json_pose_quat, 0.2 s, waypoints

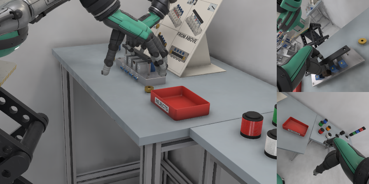R 410 -170 187, 0 0 -100, 99 17 0, 96, tips 15 -12 123, 21 106 124, 4 106 125, -13 107 122, -28 104 102. L 422 340 81, -2 -1 -100, 91 42 -3, 6, tips 15 -32 124, 15 -61 125, 7 -45 63, -10 -42 57, -22 -42 51. Camera 410 -1021 466, 1 93 -36, 100 -1 2
{"right": {"position": [0.410, -0.170, 0.187], "rotation": [0.000, -0.644, -0.765, -0.001], "gripper": 0.096, "thumb": [0.015, -0.012, 0.123], "index": [0.021, 0.106, 0.124], "middle": [0.004, 0.106, 0.125], "ring": [-0.013, 0.107, 0.122], "little": [-0.028, 0.104, 0.102]}, "left": {"position": [0.422, 0.340, 0.081], "rotation": [0.007, -0.540, -0.841, 0.011], "gripper": 0.006, "thumb": [0.015, -0.032, 0.124], "index": [0.015, -0.061, 0.125], "middle": [0.007, -0.045, 0.063], "ring": [-0.010, -0.042, 0.057], "little": [-0.022, -0.042, 0.051]}}

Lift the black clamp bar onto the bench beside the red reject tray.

{"right": {"rotation": [0.001, -0.646, -0.763, 0.000]}, "left": {"position": [0.422, 0.340, 0.089], "rotation": [0.010, -0.540, -0.841, 0.014], "gripper": 0.000, "thumb": [0.017, -0.054, 0.116], "index": [0.019, -0.040, 0.116], "ring": [-0.011, -0.042, 0.056], "little": [-0.021, -0.041, 0.051]}}
